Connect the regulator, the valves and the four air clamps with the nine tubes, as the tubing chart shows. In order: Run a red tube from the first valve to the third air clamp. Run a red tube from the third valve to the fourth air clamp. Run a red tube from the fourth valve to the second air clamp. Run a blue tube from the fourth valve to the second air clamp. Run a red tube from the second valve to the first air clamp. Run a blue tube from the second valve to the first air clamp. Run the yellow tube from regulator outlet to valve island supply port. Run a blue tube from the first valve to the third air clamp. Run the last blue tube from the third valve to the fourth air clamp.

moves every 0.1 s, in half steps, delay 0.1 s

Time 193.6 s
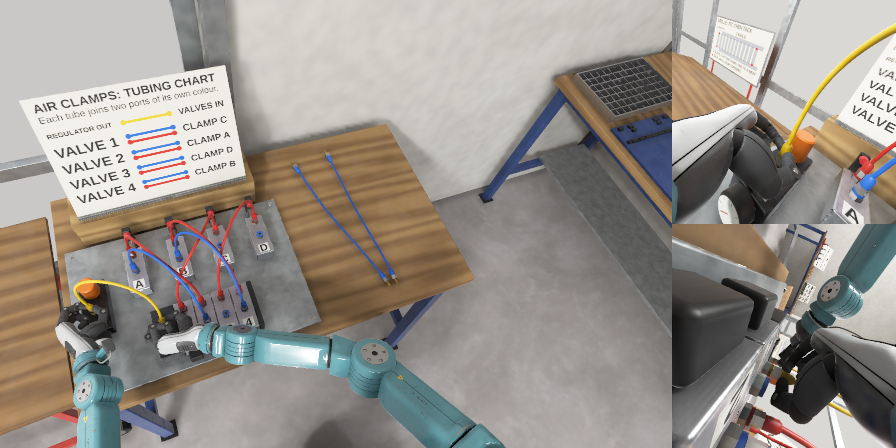C559 R433761335440534573421492439000t516536606i518557607m507545562e550736305 L394762341510540591599507486001t520465606i519443607m506455563e438738228

R501524507
hold
hold
R502516505t504519488i504481488 L500514500
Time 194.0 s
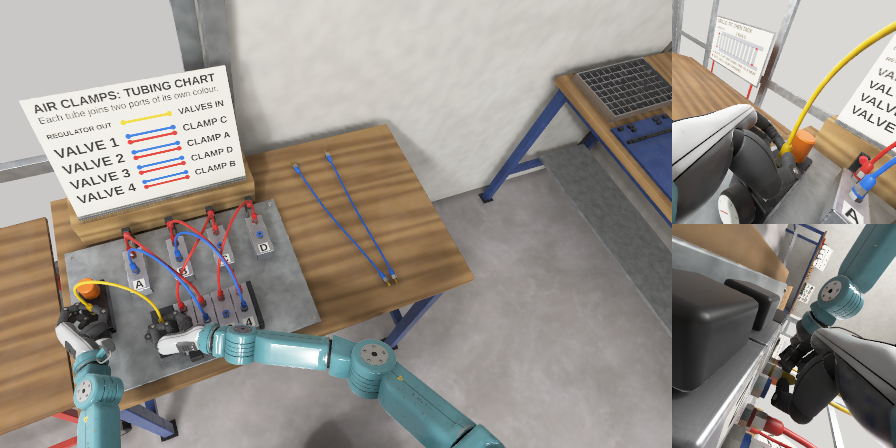C559 R433761335440534572421492439000t516536606i518557607m507545562e550736305 L394762341510540591599507486001t520465606i519443607m506455563e439738228

R501510503 L500508500
R501502503 L501502498
R500498500 L501498498
R500496500
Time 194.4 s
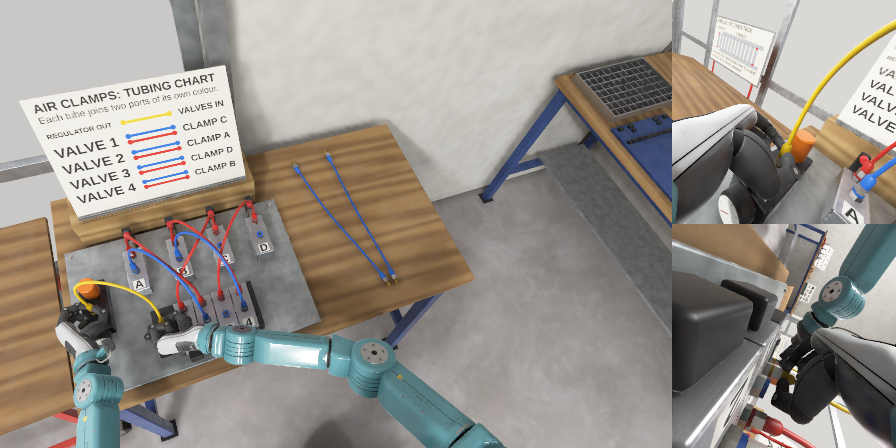C559 R433761335441535573421493439000t516536606i519557608m507545562e550736305 L394762341510541591599507486001t520465606i518443608m506455563e438738227

L500498500
Rt503516491i503485491
Rt503512493i502488493m500501499 Lt498485492i504518487
Rt503514492i503487492 Lt498489495i503515490m500500499
